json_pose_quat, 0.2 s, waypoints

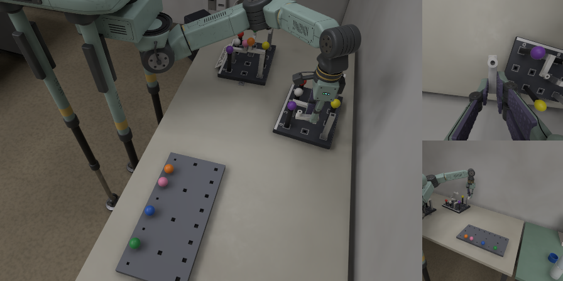R 764 -114 194, 0 0 -100, -13 99 0, 13. Base. Camera 667 -814 876, -19 60 -78, 96 28 -1
{"arm": {"position": [0.764, -0.114, 0.194], "rotation": [0.002, 0.067, -0.998, 0.001], "gripper": 0.013}, "base": [0.000, 0.000, 0.000]}

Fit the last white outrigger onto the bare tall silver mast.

{"arm": {"position": [0.794, -0.070, 0.198], "rotation": [-0.002, -0.003, -1.000, 0.000], "gripper": 0.000}}
